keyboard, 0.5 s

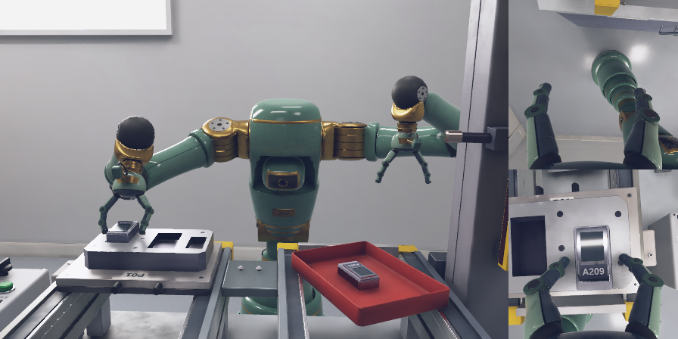R -217 252 720, -3 86 -51, -100 0 5, 52, tips 0 -31 96, 0 32 96. L 303 206 894, 0 100 0, -100 0 5, 83, tips 0 50 96, 0 -49 97. Camera 1215, 0 20 98, 100 0 0

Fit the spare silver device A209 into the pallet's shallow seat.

R> a1 r14 w2 x1
